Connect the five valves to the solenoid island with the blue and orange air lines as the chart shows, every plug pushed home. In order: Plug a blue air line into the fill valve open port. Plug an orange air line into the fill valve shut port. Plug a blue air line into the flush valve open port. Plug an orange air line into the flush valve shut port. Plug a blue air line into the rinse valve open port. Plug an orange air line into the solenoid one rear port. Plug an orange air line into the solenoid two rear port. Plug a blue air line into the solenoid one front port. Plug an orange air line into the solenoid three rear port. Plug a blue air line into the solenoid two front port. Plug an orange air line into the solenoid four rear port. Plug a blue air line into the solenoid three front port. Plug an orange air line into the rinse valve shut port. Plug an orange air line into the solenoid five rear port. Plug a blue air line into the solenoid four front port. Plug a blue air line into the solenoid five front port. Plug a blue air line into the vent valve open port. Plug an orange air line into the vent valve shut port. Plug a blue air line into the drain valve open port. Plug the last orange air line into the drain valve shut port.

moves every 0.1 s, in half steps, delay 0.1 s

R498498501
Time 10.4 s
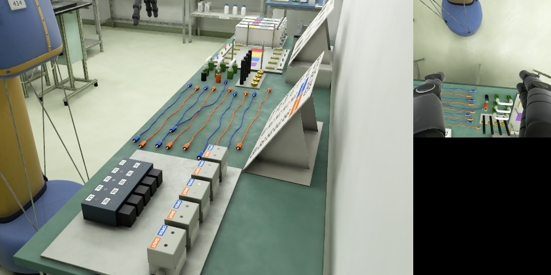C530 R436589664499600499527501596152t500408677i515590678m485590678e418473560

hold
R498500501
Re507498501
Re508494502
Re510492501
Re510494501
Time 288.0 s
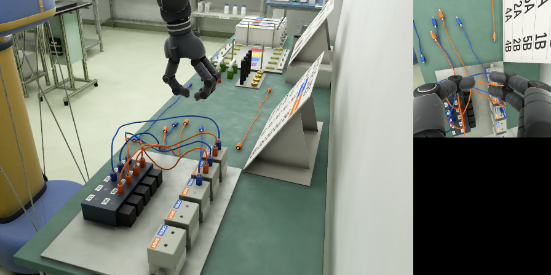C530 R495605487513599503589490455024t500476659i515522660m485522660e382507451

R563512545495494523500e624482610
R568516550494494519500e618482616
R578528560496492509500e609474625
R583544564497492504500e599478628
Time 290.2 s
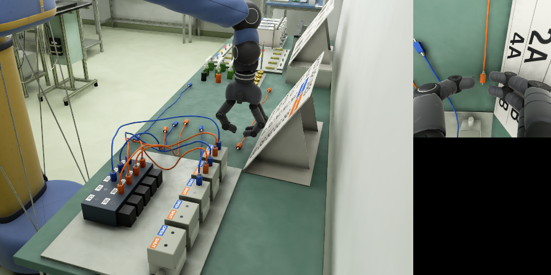C530 R529646510499600500594501466024t500476659i515522660m485522660e426521507

hold
hold
hold
R497508499496500493500
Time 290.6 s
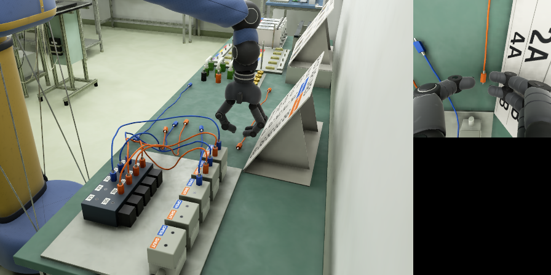C530 R529645510499600500594501466024t500476659i515522660m485522660e425521507

R497518499494500485500t500503498i500498499m500498499
R495524498494500481500t500501499i500499500m500499500
R496522500495502478500t500504498i500497499m500497499
R496524502495502482500t500505498i500495498m500496498
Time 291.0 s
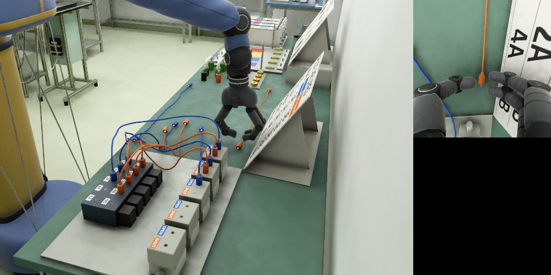C530 R529651509512599495593487466021t500478657i515521659m485521659e419522494

R496526502496500489500t500499501i500501501m500501501
R498524505499500494500
R499518503t500497502
R498510501
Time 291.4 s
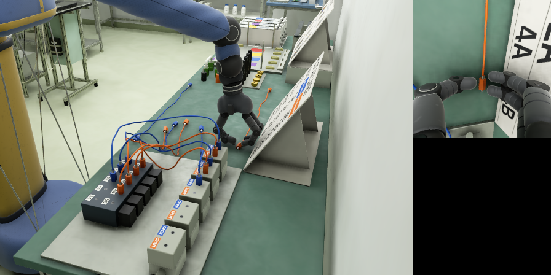C530 R529656509517598494592482466022t500477658i515521660m485521660e417525492

R496504502
hold
hold
R498498501t500505500i500496500m500496500
Rt500506500i500495500m500495500
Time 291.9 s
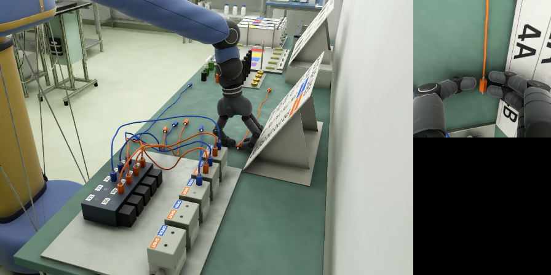C530 R529657509517598494592482466021t500478658i515522660m485522660e417526492

Ri500495500m500495500
Rt500503500i500495500m500495500
Rt500502500i500495500m500495500
Rt500503500i500495500m500495500
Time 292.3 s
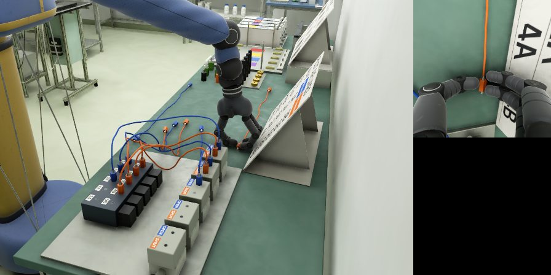C530 R529657509517598494592482466009t500484658i515515660m485516660e417526492

Rt500498500i500495500m500501500
Ri500495500m500501500
Rt500503498i500497498m500496498
hold
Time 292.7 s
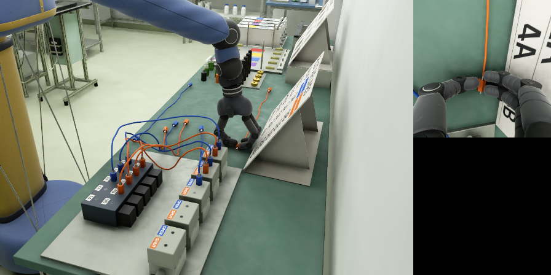C530 R529657509517598494592482466008t500482658i515510660m485515660e417526492

hold
R497492504
R497484504e507494508
R498474501t500504499i500498499m500496499
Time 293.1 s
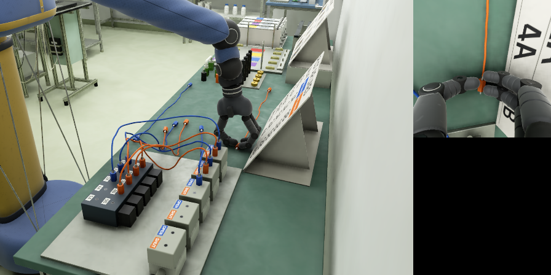C530 R529657509517598494592482466005t500484658i515511660m485513660e417525491

R498468501
R496472502t500505498i500497498m500495498
R497482504t500505497i500496498
R499488503t500506497m500494497
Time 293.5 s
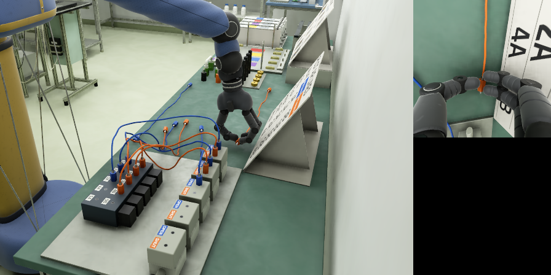C530 R529652509517598494592482466005t500485658i515511660m485513660e416522490

Ri500495498
R499494503t500507497m500493497
Rt500507496i500494497
Rt500508496m500492496
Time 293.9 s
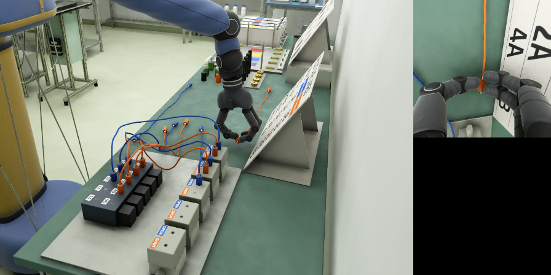C530 R529651509517598494592482466004t500485659i515511660m485513661e416521490

Rt500509495i500493496
Rm500491495
hold
R499496503t500510494i500492495m500490495
hold
Rt500511494i500491495
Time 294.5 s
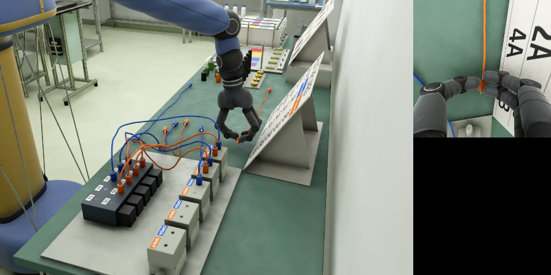C530 R529651509517598494592482466004t500485659i515510660m485513661e417521490

Rm500489494
hold
Rt500512493i500490495m500488494
hold
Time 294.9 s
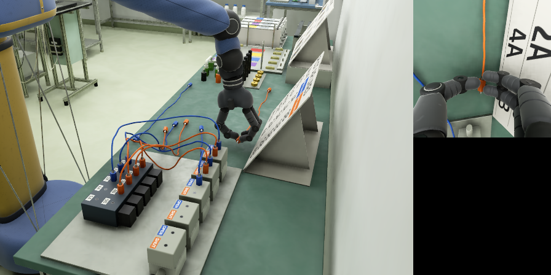C530 R529651509517598494592482466004t500485659i515510660m485513661e417521490

Rt500514492i500490494
Rt500514491i500489493m500487493
R499498503
R499510503t500515490
R497522504
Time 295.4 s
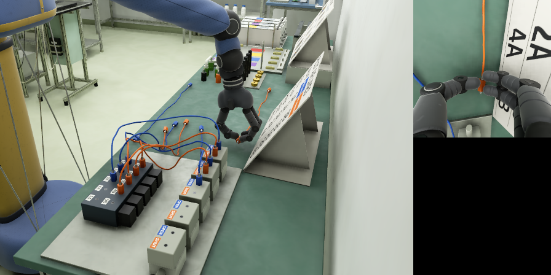C530 R529652509517598494592482466003t500485659i515510660m485513661e417522491

R497526504t500516490i500488493m500485492
R496522502
R496512502t500517489i500487492
R496504502
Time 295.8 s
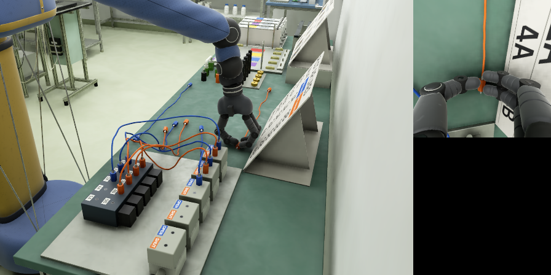C530 R529657509517598494592482466003t500485659i515510660m485513661e417526492

Rt500512492i500491494m500489493
Rt500502497i500501498m500499497
Rt500494500i500509499m500506499
Rt500492501i500511500m500508500
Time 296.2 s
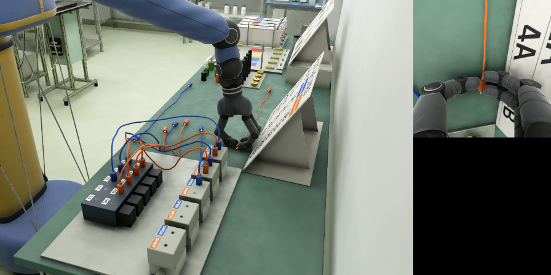C530 R529657509517598494592482466006t500485658i515512659m485515660e417526492

Rt500491502m500508501
Rt500495501i500504501m500504500
Rm500501499
Rm500499500
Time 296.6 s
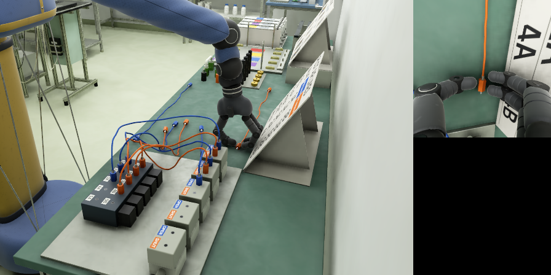C530 R529657509517598494592482466020t500478658i515521660m485521660e417526492

R500498504t500498501
Rt500503501i500496500m500497501
R498498505t500505501i500495500m500495500
Rt500505500i500495500m500495500
Rt500504500i500495500m500494500
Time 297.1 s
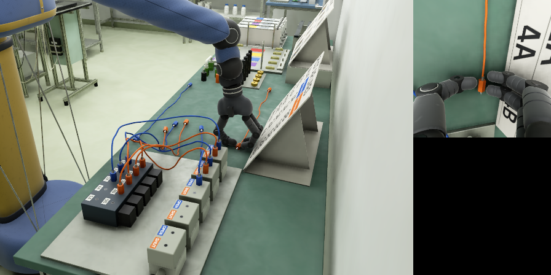C530 R529657509517598494592482466013t500481659i515517660m485518660e417526492

Rt500503500i500495500m500495500
Rt500503500i500495500m500495500
Rt500498500i500495500m500500499
Ri500495500
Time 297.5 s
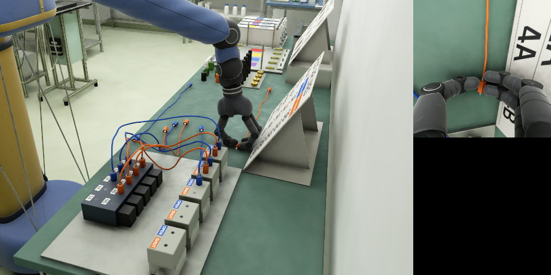C530 R529657509517598494592482466006t500484659i515512661m485514661e417526492

R499498503i500494499
Ri500494500
Rt500504498i500498498m500498499
Ri500498498m500497499
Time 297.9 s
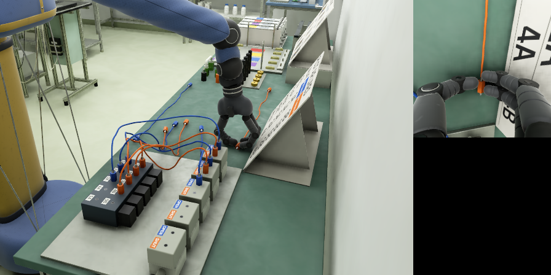C530 R529657509517598494592482466007t500481659i515507661m485514660e417526492

hold
R498492501
R498486501
R499476503e507490508
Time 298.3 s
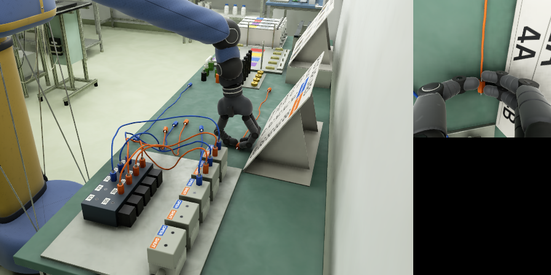C530 R529657509517598494592482466005t500483658i515508660m485513660e417526492

R497470504
R497470504
R496480502
R498488501
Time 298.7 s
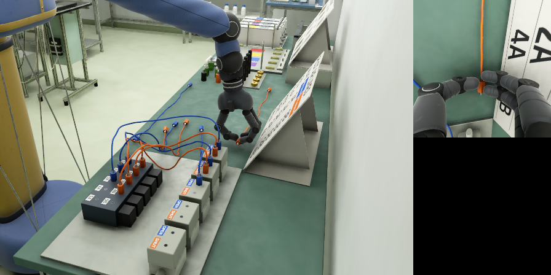C530 R529652510517598494592482466004t500483658i515508660m485513660e417522491

R498492501
hold
hold
hold
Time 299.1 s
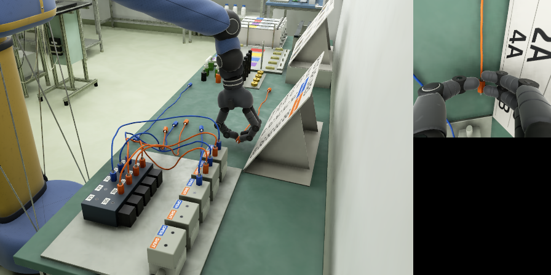C530 R529651509517598494592482466004t500483658i515508660m485513660e417521490

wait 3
R497474499
R494446494501500497500
R491420487502500495500e480460463
R486406478503502494500e472452454
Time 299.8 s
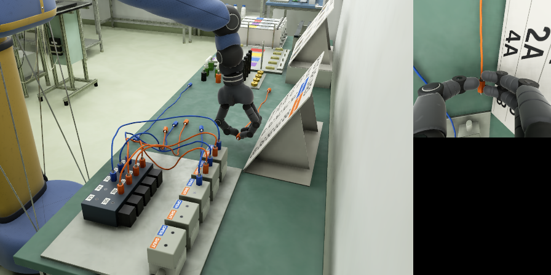C530 R529644508518598494592481466004t500483658i515508660m485513660e414516485

R484394463507504492500e460450440
R481394444509508488500e443454424
R479404425514514483500e425466409
R476418410517520481500
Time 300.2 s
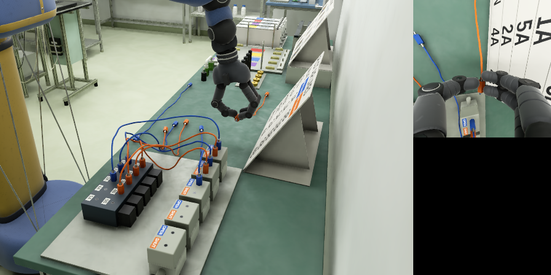C530 R526622498527596498588475461004t500483658i515508660m485513660e400504467

R472436399520524482500
R468448392522526481500e400512413
R467458388523528480500
R464468388526528481500e396526427
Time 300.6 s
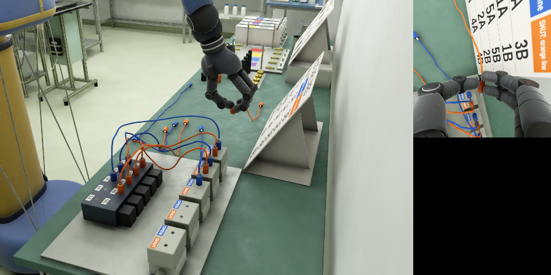C530 R520610476540592505575470442004t500483658i515508660m485513660e378505448

R463478386527530483500e404530436
R458490386529530482500e402538442
R454502391532528480500e393552446
R449502393535526476500e386550450
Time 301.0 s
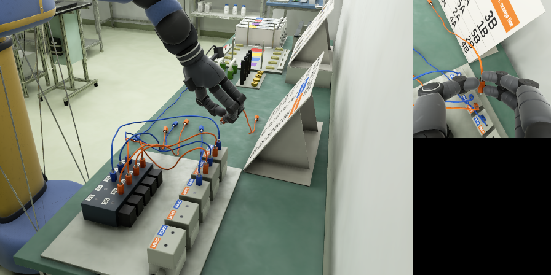C530 R512606452553584512556476421004t500483658i515508660m485513660e355511435

R444508401536524474500e381554458
R441512412538518470500e383560466
R440518423538512466500e393562474
R443522433535508463500e411558483
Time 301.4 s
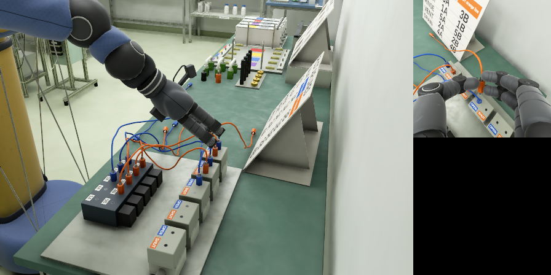C530 R501608432570567523540490409004t500483658i515508660m485513660e330522428

R455526447529502461500e437558493
R467528461522496461500
R479532475517494461500
R493534488516494459500
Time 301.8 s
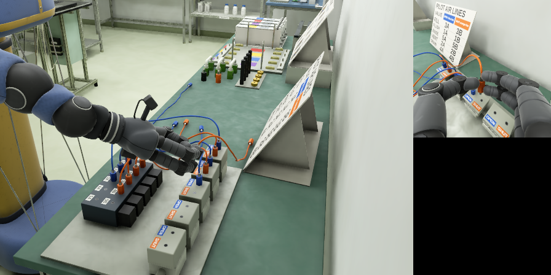C530 R493613421585542533538498407004t500483658i515508660m485513660e320533427

R504536500516494459500
R509538509516496462500
R510538510513496466500
R508532511511498474500
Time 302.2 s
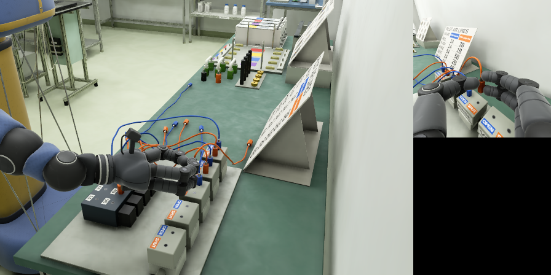C530 R494620420591514540541498409004t500483658i515508660m485513660e325553433

R503524510508500485500
R499514507504500491500t500503499e515560528
R498506505503500494500
R499504507502500495500
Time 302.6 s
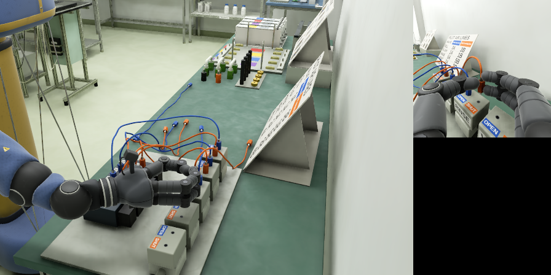C530 R494624420591503542542498409004t500484658i515508660m485513660e327563438

hold
R501498502t500504499i500497498m500497499e508520511
Re504520511
Rt500505498i500496498m500496498
